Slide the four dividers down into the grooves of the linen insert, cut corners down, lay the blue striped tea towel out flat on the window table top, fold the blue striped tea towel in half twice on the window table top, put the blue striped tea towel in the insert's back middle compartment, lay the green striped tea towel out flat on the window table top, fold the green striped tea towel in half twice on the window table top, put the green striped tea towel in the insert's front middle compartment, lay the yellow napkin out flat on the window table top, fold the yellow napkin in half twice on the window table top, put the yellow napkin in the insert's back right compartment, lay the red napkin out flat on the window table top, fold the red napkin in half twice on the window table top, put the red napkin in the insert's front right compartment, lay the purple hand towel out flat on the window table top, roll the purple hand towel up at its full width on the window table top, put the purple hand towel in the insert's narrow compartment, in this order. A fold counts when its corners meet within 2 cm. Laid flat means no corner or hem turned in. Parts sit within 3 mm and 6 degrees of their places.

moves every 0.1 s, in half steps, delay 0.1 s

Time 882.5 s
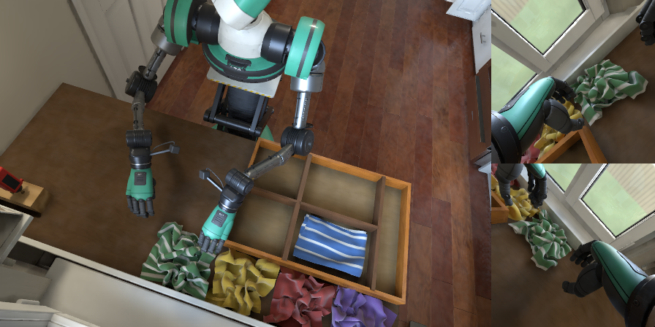C561 R448732338500598480504480402040t515519624i521574625m504575625r488576622l473577610e426718448 L495731313493599488550514585046t515483624i521422626m504421625r488423622l473421609e568718394

R516514486508492500500t500504500i500496500m500495500r500495500l500497500 L499514496505498497500t500495500i500503500r500501500l500501500
R519518483508490502500t500501500i500501500m500500501r500495500l500499500 L499518496505498497500t500488498i500507499m500504499
R524522482510488503500t500506499i500496500m500498500 L497518495505498497500t500501500i500501500m500502500
R526522480510488501500t500501500i500499500m500498500 L495520495507498496500e494490490
R524522480510490501500t500505499i500498500m500497499 L495520495507498496500e498486487
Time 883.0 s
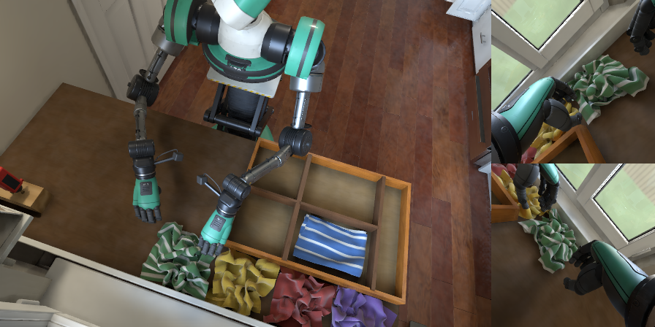C561 R453736334500599488512488402031t515524624i521570625m504571625r488570622l473572610e429716443 L495735312496600492549509586035t515476624i521427625m504425625r488424622l473422609e566717393

R525520478510490501500t501513497i500494499m500495499 L498520493507498496500e501486488
R522520479512488501500t500499500i500500501m501500500 L499518496505498497500e501488490
R522524481510488501500i500502500m500502500 L499520496505498497500
R520526481508490502500m500502501 L499520496505500497500
R516530486506494502500i500501500 L497526497505500497500
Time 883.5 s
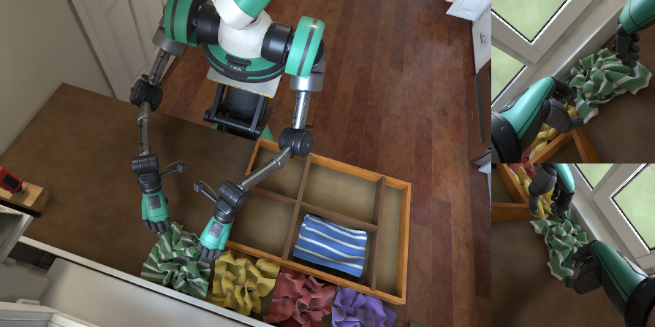C561 R459743329500600498522498403028t515526624i521569625m504569625r488570622l473572610e434712434 L494741310499600498548502588041t515481624i521425626m504425625r488424622l473422609e566714390

R509530490504496501500 L499532498
R504536495 L498538499e504500499
R501536498 L498536501500500500500e512498495
R500532500 L500532500e509498496
R502526501 L502526501
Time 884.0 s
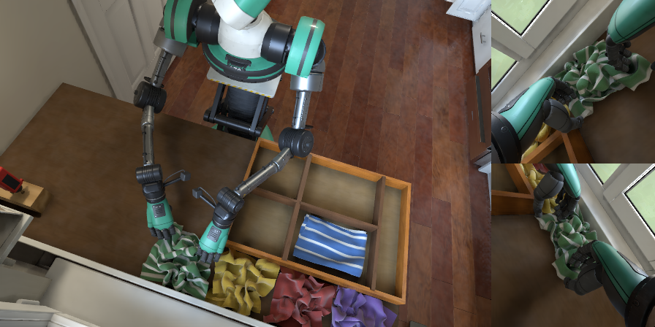C561 R460751327500600500525500403030t515524624i521569626m504569626r488570622l473572610e437712432 L494750310500600500548500588041t515481624i521425626m504425625r488424622l473422609e565713390

R502518501 L502518501
R502514501 L500514500
R501506498
hold
hold
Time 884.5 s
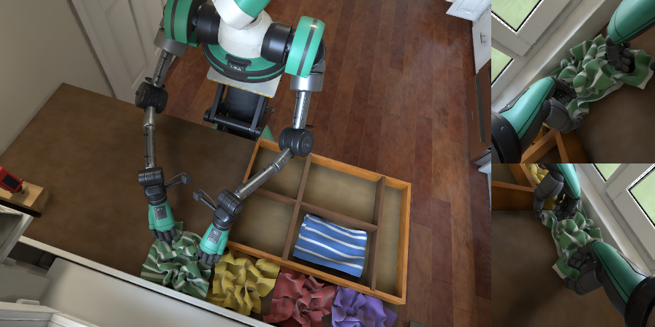C561 R461755327500600500525500403029t515524624i521569625m504569625r488570622l473572610e438713432 L494753310500600500548500588041t515481624i521425626m504425625r488424622l473422609e566714391

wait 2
Rm500501499 Li500499500
R500502500i500501500 L500502500
R500504500m500501500 L500506500
R500506500 L500508500
Ri500502500 L500506500
R499506502 L500506500
Ri500502501 L500508500
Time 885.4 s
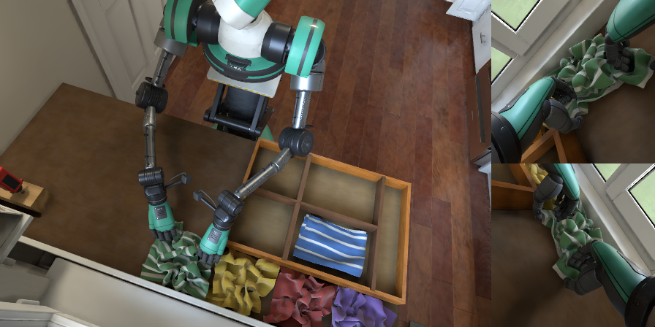C561 R461755327500600499525499403030t515524624i521569625m504569625r488570622l473572610e438713432 L494754310500600500548500588041t515481624i521424625m504425625r488424622l473422609e566714391

Rt500502500i500500501r500496500l500496500
R500508500t501507499i500497500m500498500r500495500l500494500
Rt501509498i500496499 L502506499
Rt500505499r500497500l500497500
Rt500501500i500498500m500499500 Li500501500m501499501
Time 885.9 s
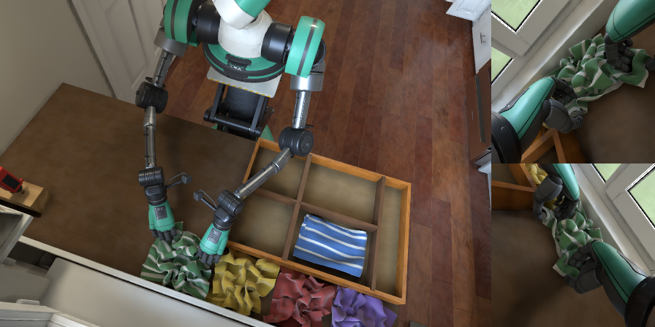C561 R461755327500600499525499403021t516531623i521567625m504568625r488565622l473567610e438713432 L494755310500600500548501588041t515481624i521424625m504425625r488424622l473422609e566714391

Rt499497501i500500501r500498500l500499500
Rl500499500
Rl500498500
Rr500499500
Rt500499501
Rr500499500
Rm500499500
Ri500499500r500499500l500499500
Rr500499500 Lm500498500
Rm500499500r500499500 Li499500499
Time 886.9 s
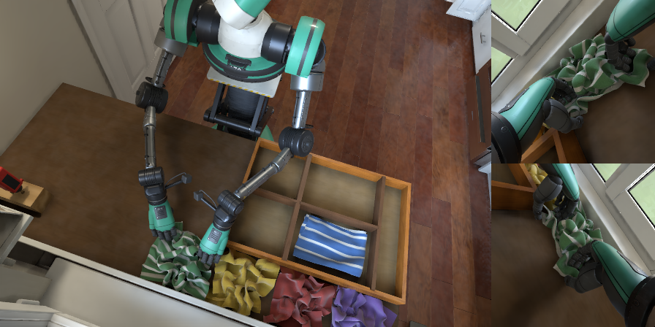C561 R461755327500600499525499403023t515528624i521566625m504566625r488562622l472563610e438713432 L494755310500600499548501588041t515481624i521425625m504425625r488424622l473422609e566714391

Rr500499500
hold
Rl500499500 Lm499498501
L500506500502500499500i500500501
L501504498505502497500
L503504497507504496500
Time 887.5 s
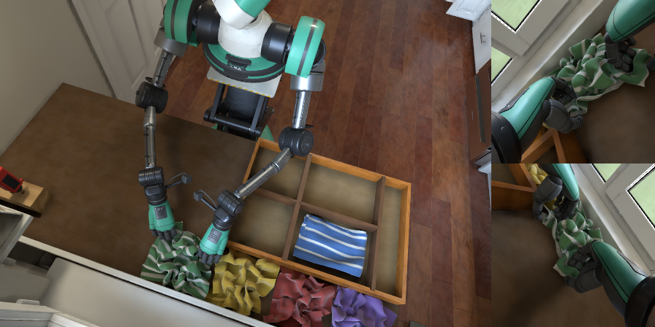C561 R461755327500600499525499403023t515528624i521566625m504565625r488561622l472562610e438713432 L494755310500600500548500588041t515481624i521425625m504425625r488424622l473422609e566714391

L503504497508506494500m500499501
L504504495510508493500
L504504495513510491500
L506504493513510491500m500498501
L508504494512508493500
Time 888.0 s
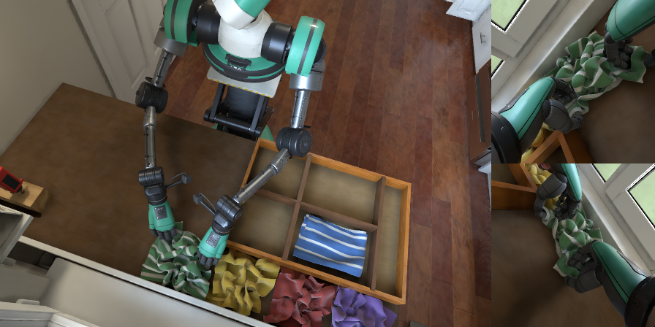C561 R461755327500600499525499403023t515528624i521566625m504565625r488561622l472562610e438713432 L494754309505600508554491584041t515481624i521425625m504425625r488424622l473422609e563710388

L505504495510508493500
L505504497508506494500m500498501
R498508501 L504504499508504494500
hold
hold
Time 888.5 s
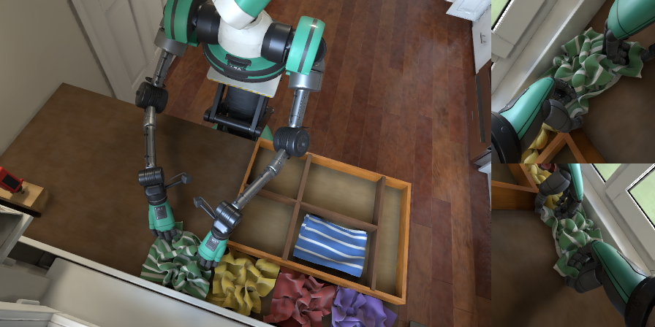C561 R461755327500600499525499403023t515528624i521566625m504565625r488561622l472562610e438713432 L495753309510598514558483580042t515481624i521425625m504424626r488424622l473422609e559706385

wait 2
L502506501498500501500i500501500
L504506501495500503500
L504504501493500504500
L504504501492498506500m500499500
L503504503492498506500
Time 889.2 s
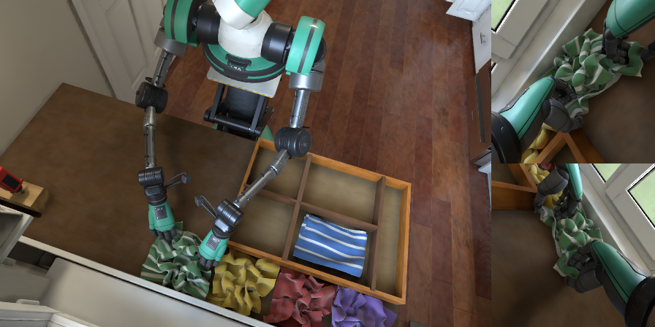C561 R461755327500600499525499403023t515528624i521566625m504565625r488561622l472562610e438713432 L495754309508599510558487580041t515481624i521425625m504424626r488424622l473422609e561708386

L503502503495500505500
Li500499500
L500502500499500502500
hold
Lm500501500
